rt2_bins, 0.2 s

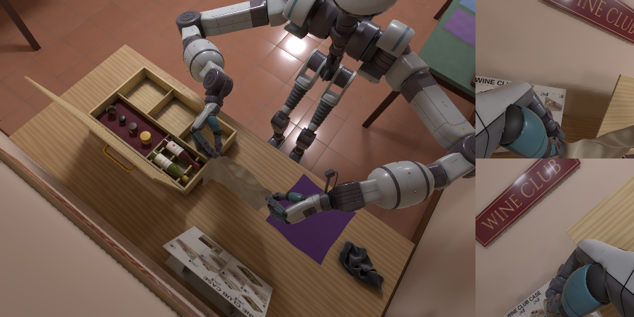R 801 -86 1245, 42 85 -32, 90 -44 0, 0, tips 21 49 154, 30 65 155, 6 64 155. L 802 158 1184, -1 -78 -63, -100 2 0, 0, tips 20 -48 154, 30 -63 155, 6 -60 154. Base. Camera 1155 171 2197, -37 -18 -91, -59 81 8

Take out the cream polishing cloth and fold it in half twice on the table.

0 129 125 120 124 131 134 255 128 128 128 128 128 128 128 128 128 129 129 130 151 128 128 255 128 128 128 128 128 128 128 128 128 128 128 128
